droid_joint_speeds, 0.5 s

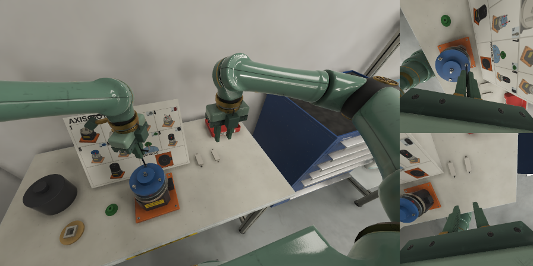R joints 85 47 -80 113 126 -118 107, 423 -202 260, 0 0 -100, -2 -100 0, 30. L joints 106 19 -112 95 125 -85 158, 460 65 231, 1 0 -100, 88 -47 1, 4. Torso joints 411. Base. Camera 120 -25 630, 66 -21 -72, -31 -95 0

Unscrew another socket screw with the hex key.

[0.00, 0.00, 0.00, 0.00, 0.00, 0.00, 0.00, 0.72, -0.12, 0.05, 0.20, 0.00, -0.03, -0.21, -0.97, 1.00, 0.000, 0.000, 0.000, 0.000]
